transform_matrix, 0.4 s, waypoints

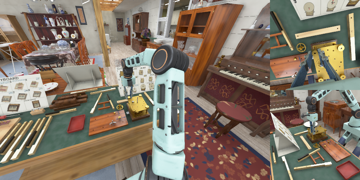R 565 -65 122, -1 1 -100, 1 -100 -1, 25. Base. Camera 2 103 602, 76 -30 -58, -37 -93 0
matrix: 1.000 0.011 -0.005 0.565 0.012 -1.000 0.010 -0.065 -0.005 -0.010 -1.000 0.122; gripper: 0.025
base: 0.000 0.000 0.000

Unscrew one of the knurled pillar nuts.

matrix: 1.000 0.011 -0.005 0.565 0.011 -1.000 0.010 -0.065 -0.005 -0.010 -1.000 0.122; gripper: 0.039
